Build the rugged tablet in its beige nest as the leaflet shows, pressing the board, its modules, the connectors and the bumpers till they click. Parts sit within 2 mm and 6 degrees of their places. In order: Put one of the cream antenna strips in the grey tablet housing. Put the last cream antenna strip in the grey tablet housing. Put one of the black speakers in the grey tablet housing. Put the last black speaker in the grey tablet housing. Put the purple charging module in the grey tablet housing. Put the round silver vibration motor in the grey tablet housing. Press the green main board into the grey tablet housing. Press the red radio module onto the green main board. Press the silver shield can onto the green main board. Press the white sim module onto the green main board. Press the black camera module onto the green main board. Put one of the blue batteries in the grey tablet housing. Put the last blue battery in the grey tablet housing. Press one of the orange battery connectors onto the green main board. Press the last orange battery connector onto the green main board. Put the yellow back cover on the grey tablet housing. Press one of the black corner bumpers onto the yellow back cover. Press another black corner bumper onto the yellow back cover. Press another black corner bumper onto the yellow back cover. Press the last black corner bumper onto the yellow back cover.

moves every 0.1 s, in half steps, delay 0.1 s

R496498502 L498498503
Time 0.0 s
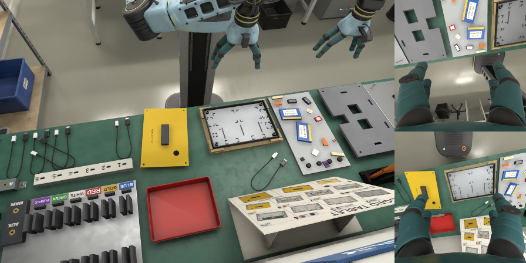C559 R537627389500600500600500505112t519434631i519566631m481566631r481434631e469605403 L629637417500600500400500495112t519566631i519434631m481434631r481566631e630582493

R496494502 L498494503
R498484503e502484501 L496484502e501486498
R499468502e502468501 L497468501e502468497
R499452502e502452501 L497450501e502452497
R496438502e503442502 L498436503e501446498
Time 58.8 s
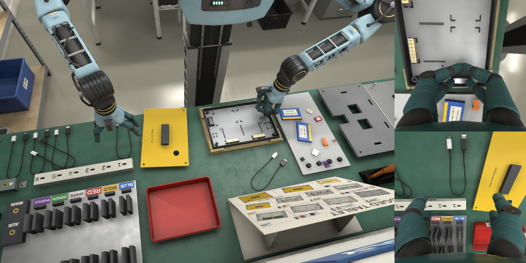C559 R444674350500600500598500521112t519434631i519566631m481566631r481434631e408589411 L578694394479598495478500598000t519507626i519498625m481481631r481519631e650605428

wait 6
L500504504
L498508503
L498510503
L499508502
L501506503
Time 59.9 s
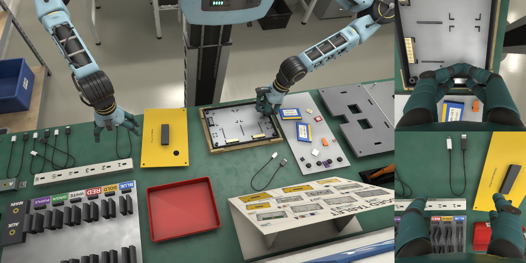C559 R444674350500600500598500521112t519434631i519566631m481566631r481434631e408589411 L578696395479598495478500598000t519507626i519498625m481481631r481519631e649606428

L501506503
L501508503
L501508503
hold
hold
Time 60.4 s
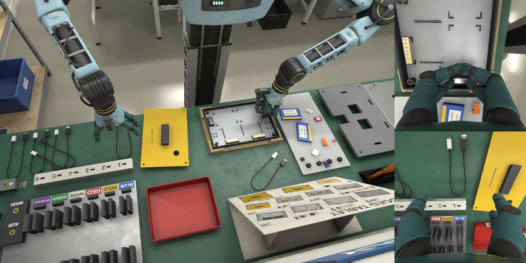C559 R444674350500600500598500521112t519434631i519566631m481566631r481434631e408589411 L578697395479598495478500598000t519507626i519498625m481481631r481519631e649606428

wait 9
L501498503t500482489i500526479m500544469r500456469
Lt500490494i500516489m500534480r500466480
Lt500508502i500493502m500510495r500490495
Lt500521505i500475506m500491500r500509500
Lt500521504i500473506m500488500r500512500
Lm500486501r500514501
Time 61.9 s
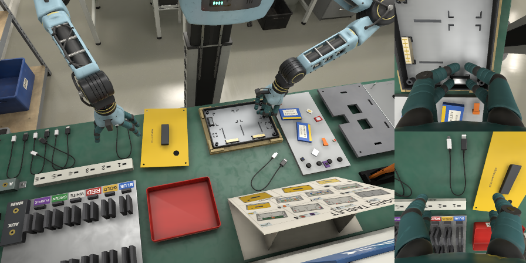C559 R444674350500600500598500521112t519434631i519566631m481566631r481434631e408589411 L578697395479598495478500598018t519520630i519486629m481479630r481520630e649607428

Lm500493500r500508500
Lm500498500r500502500
L502496501
L502484501
L502468501i500501500
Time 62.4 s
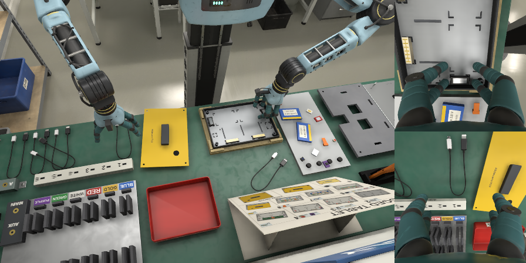C559 R444674350500600500598500521112t519434631i519566631m481566631r481434631e408589411 L578697395479598495478500598043t519530631i519471631m481470631r481530631e649606428

L504446498i500499500
L512432488i500501500m500501500
L536440466500498500500t500495500i500509499m500509499r500492499
L560456438t500496500i500504500m500504500r500496500
L581476417500496500500t500490498i500515496m500515497r500485497
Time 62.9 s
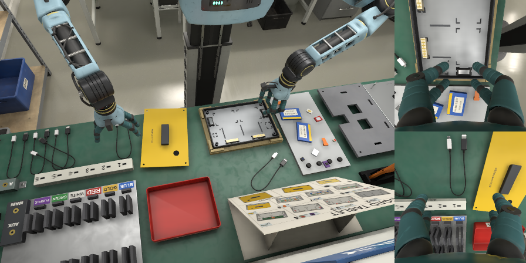C559 R444674350500600500598500521112t519434631i519566631m481566631r481434631e408589411 L581686391480598495478500597037t519528631i519474631m481474631r481527630e652601430

L591488405500496500500t500497500i500501500m500501500r500498500e504476498
L594494402500496500500t500494499i500510498m500510498r500491498
L595496400499496502500t500502501i500496501m500497501r500503501
L594498402499494502500t500501501i500496501
L596498403m500495502r500504502
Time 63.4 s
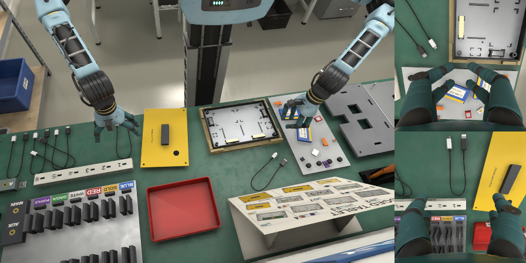C559 R444674350500600500598500521112t519434631i519566631m481566631r481434631e408589411 L600684371479598495475499597024t519522630i519481630m481481630r481520630e652597430

L596498403498494499500i500497501m500497501
L596498403
L594500402498496499500
L592502406497496501500
L580516419
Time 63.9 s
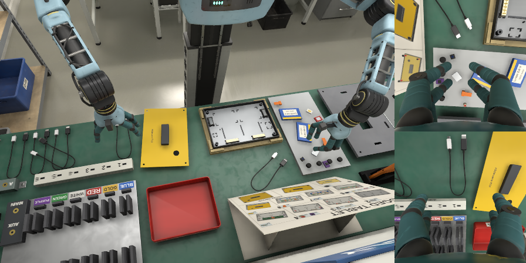C559 R444674350500600500598500521112t519434631i519566631m481566631r481434631e408589411 L620684350478597495472499596030t519523631i519477631m481477631r481523631e649599423

L562534437497496498500
L539546460
L520550482
L507536495
hold
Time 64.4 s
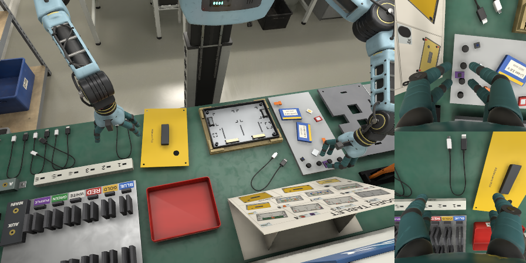C559 R444674350500600500598500521112t519434631i519566631m481566631r481434631e408589411 L631691339478597494470499595030t519523631i519477631m481477631r481523631e640605413

L501508503
hold
hold
hold
hold
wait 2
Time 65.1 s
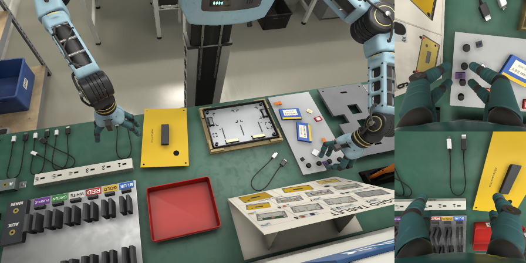C559 R444674350500600500598500521112t519434631i519566631m481566631r481434631e408589411 L631693339479597493470500595030t519523631i519477631m481477631r481523631e639606412

L500514504
L500528504500502500500
L500536504
L501532503
L501524503
L501516503
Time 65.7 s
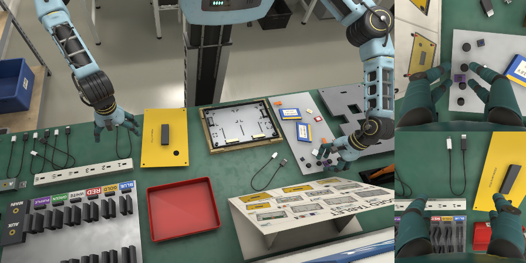C559 R444674350500600500598500521112t519434631i519566631m481566631r481434631e408589411 L631698339478597494471500596030t519523631i519477631m481477631r481523631e637609411

hold
hold
hold
Lt500495500i500504500m500505500r500495500
hold
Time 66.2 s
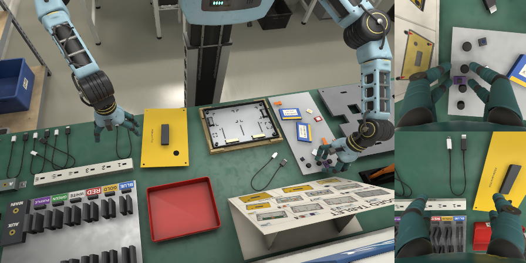C559 R444674350500600500598500521112t519434631i519566631m481566631r481434631e408589411 L631700339479597493471500596030t519523631i519477631m481477631r481523631e635611410

Lt500495500i500504500m500505500r500495500
Lt500495500i500504500m500505500r500495500
Lt500495500i500504500m500505500r500495500
Lt500495500i500504500m500505500r500495500
Lt500495500i500504500m500505500r500495500
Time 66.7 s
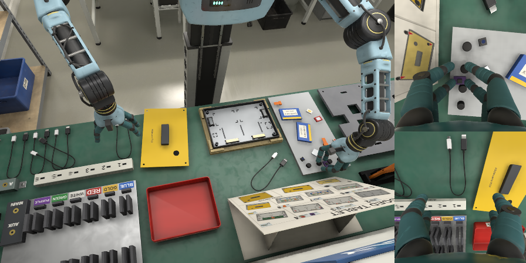C559 R444674350500600500598500521112t519434631i519566631m481566631r481434631e408589411 L631700339479597493471500596015t519514631i519483631m481485631r481515631e635611410

Lt500495500i500504500m500505500r500495500
Lt500495500i500504500m500505500r500495500
Lt500495500i500504500m500499500r500499500
Lt500495500i500504500m500500499
Li500504500
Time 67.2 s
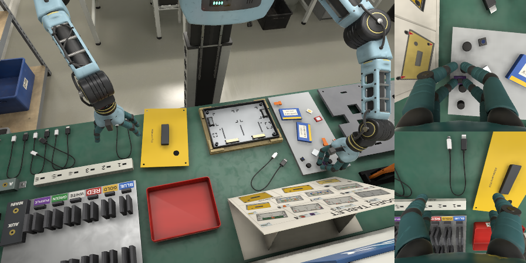C559 R444674350500600500598500521112t519434631i519566631m481566631r481434631e408589411 L631700339479597493471500596002t519507631i519489631m481487632r481512632e635610410

Lt500499500i500501500m500503499r500497499
Lt500493496i500511495m500515495r500485494
Lt500483489i500526484m500530484r500470483
Lt500474481i500538470m500542468r500458467
Lt500474480i500539467m500544464r500456463
hold
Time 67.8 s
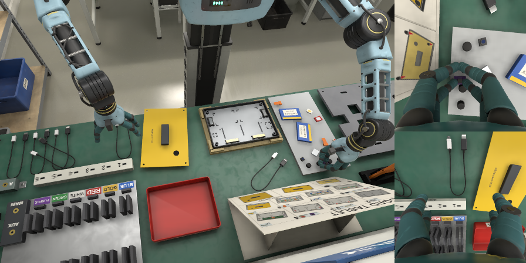C559 R444674350500600500598500521112t519434631i519566631m481566631r481434631e408589411 L631700339479597493471500596000t519502628i519493630m481487632r481511632e635610410

hold
L501492503
L501482503
L501468503
L499458502
L501454503
L500460504
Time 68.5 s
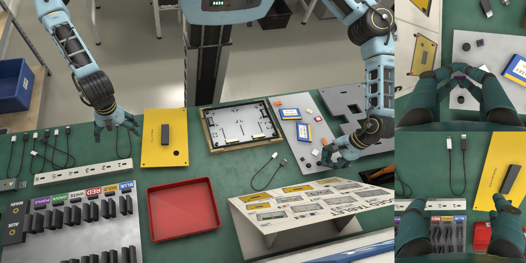C559 R444674350500600500598500521112t519434631i519566631m481566631r481434631e408589411 L631695339479597493471500596000t519502628i519493630m481487632r481511632e638608412

L501472503e508482498
hold
hold
hold
hold
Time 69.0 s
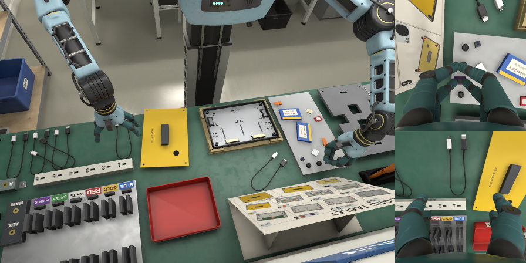C559 R444674350500600500598500521112t519434631i519566631m481566631r481434631e408589411 L631691339479597493471500596000t519502628i519493630m481487632r481511632e640604413

L498484503
L494470506
L480460518
L462460533500502500500
L438472554500504500500
L419484571
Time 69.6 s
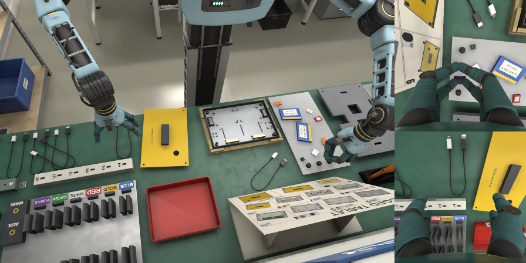C559 R444674350500600500598500521112t519434631i519566631m481566631r481434631e408589411 L628686341479598493471501596000t519502628i519493630m481487632r481511632e644601416

L406494582501504503500
L398498587501504503500
L396500587501506503500
L395500589
L395500589502504501500
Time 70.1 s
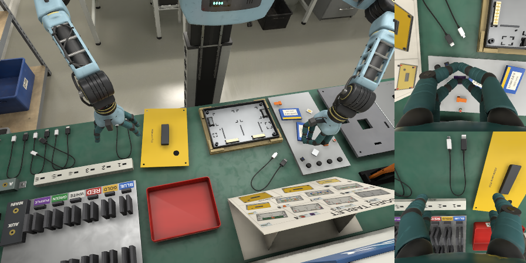C559 R444674350500600500598500521112t519434631i519566631m481566631r481434631e408589411 L609684357479598493474501597000t519502628i519493630m481487632r481511632e650598424

L395500589502504501500e500498500
L397504588502506501500
L403510582
L426530563
L451552543
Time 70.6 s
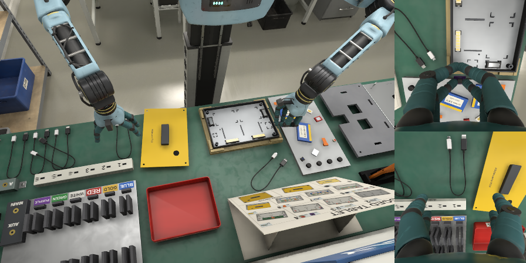C559 R444674350500600500598500521112t519434631i519566631m481566631r481434631e408589411 L587684375479598494477501597000t519502628i519493630m481487632r481511632e650598425

L475558523501502503500
L490552513
L499532506
hold
L502504501500500500500
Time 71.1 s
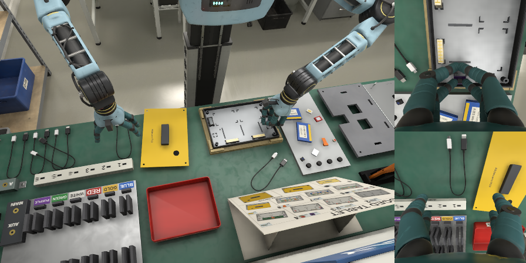C559 R444674350500600500598500521112t519434631i519566631m481566631r481434631e408589411 L581695380478597495478500598000t519502628i519493630m481487632r481511632e647604422

hold
hold
hold
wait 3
L500502504
L500506504
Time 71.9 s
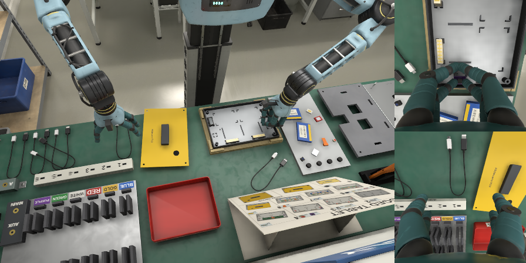C559 R444674350500600500598500521112t519434631i519566631m481566631r481434631e408589411 L581695380478597495478500598000t519502628i519493630m481487632r481511632e647604422

L500508504
L501508503
L501508503
L501508503
L501508503
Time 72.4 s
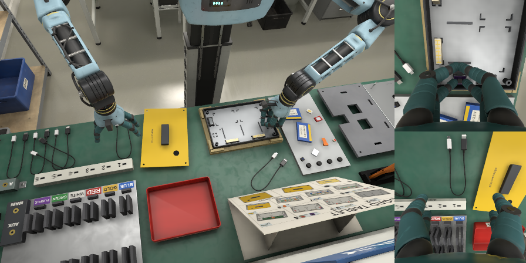C559 R444674350500600500598500521112t519434631i519566631m481566631r481434631e408589411 L581697380478597495478500598000t519502628i519493630m481487632r481511632e647605422

L502506501
L502504501
hold
hold
L499500502
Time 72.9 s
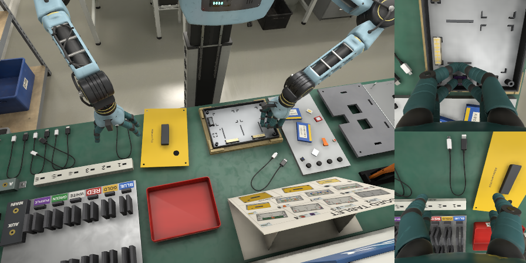C559 R444674350500600500598500521112t519434631i519566631m481566631r481434631e408589411 L581698380478597495478500598000t519502628i519493630m481487632r481511632e646605422

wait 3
L501498503
Lt500476482i500538468
Lt500485489i500529479m500535476r500465475
Lt500505499i500506495m500511493r500489493
Lt500519502i500487501m500492499r500509499
Lt500519503i500484503m500489500r500512500
Li500485503m500488501r500514501
Lt500506501m500493501r500508501
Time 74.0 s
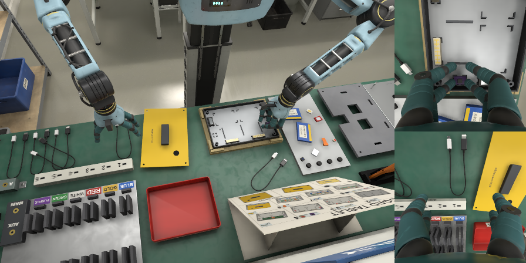C559 R444674350500600500598500521112t519434631i519566631m481566631r481434631e408589411 L581698380478597495478500598020t519519631i519483630m481481631r481518631e646605422

Li500496500m500498500r500503500
L501496503
L501488503r500499500
L501476503
L502466501
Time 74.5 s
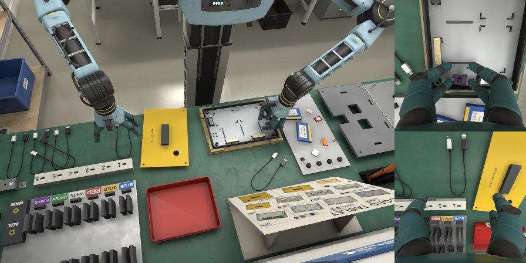C559 R444674350500600500598500521112t519434631i519566631m481566631r481434631e408589411 L581697380478597495478500598029t519523631i519477631m481477631r481523631e647605422

L502462501
L501470503
hold
hold
hold
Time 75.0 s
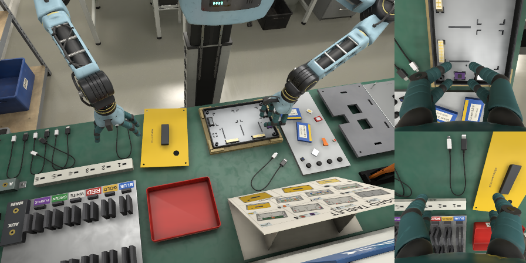C559 R444674350500600500598500521112t519434631i519566631m481566631r481434631e408589411 L581691380478597495478500598029t519523631i519477631m481477631r481523631e648602423

hold
Lt500502501i500498501m500498501r500502501
Lt500513503i500488503m500488503r500513503
Lt500528503i500472503m500472503r500528503
Lt500535500i500463500m500463500r500537500
Lt500530497i500467497m500467497r500532497
hold
